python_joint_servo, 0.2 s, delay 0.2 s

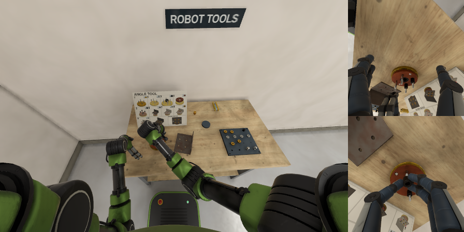R joints -46 21 87 -41 -102 -103, 488 100 97, 0 0 -100, -75 66 0, 6, tips 0 -12 144, 12 12 146, -12 9 146. L joints 12 -17 129 -1 -70 -156, 427 262 97, 13 -22 -97, 86 50 0, 126, tips 0 75 145, 12 -74 147, -12 -74 147. Torso joints 667. Base. Head 0 52. Camera 108 2 846, 62 0 -78, 0 -100 0
right.servo_j([-0.805, 0.368, 1.510, -0.717, -1.772, -1.805])
right.gripper.move(0.006)
right.move_thumb(0.000, -0.012, 0.144)
right.move_index(0.012, 0.012, 0.146)
right.move_middle(-0.012, 0.009, 0.146)
left.servo_j([0.213, -0.289, 2.248, -0.011, -1.218, -2.730])
left.gripper.move(0.126)
left.move_thumb(0.000, 0.075, 0.145)
left.move_index(0.012, -0.074, 0.147)
left.move_middle(-0.012, -0.074, 0.147)
torso.move(0.667)
base.move(0.000, 0.000, 0.000)
head.move(0.001, 0.901)

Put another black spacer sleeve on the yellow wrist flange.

right.servo_j([-0.804, 0.369, 1.490, -0.715, -1.757, -1.792])
right.gripper.move(0.000)
right.move_thumb(0.000, 0.000, 0.139)
right.move_index(0.012, 0.000, 0.140)
right.move_middle(-0.012, -0.001, 0.142)
head.move(-0.001, 0.901)
